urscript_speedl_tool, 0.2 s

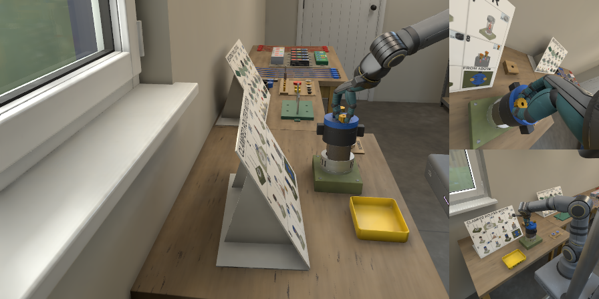R 306 371 1042, 1 100 -1, -48 1 88, 17, tips 14 24 104, 18 54 105, 3 53 105. Base. Camera 575, 0 40 91, 100 1 0

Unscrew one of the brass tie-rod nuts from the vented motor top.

speedl(in_tool([0.001, -0.004, 0.001, -0.03, -0.02, -1.88]), a=5)
rq_move(249)
set_thumb([0.000, 0.000, 0.000])
set_index([0.000, 0.000, 0.000])
set_middle([0.000, 0.000, 0.000])
set_base([0.000, 0.000, 0.00])
